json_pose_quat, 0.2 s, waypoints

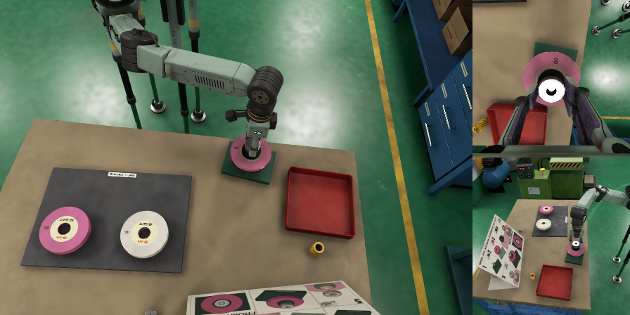R 582 534 127, 0 0 -100, -99 -17 0, 44. Camera 1104 543 951, -49 -5 -87, -22 97 7
{"arm": {"position": [0.582, 0.534, 0.127], "rotation": [0.002, -0.765, 0.644, -0.001], "gripper": 0.044}}

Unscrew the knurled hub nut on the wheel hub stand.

{"arm": {"position": [0.580, 0.533, 0.128], "rotation": [0.002, -0.787, 0.617, -0.001], "gripper": 0.035}}
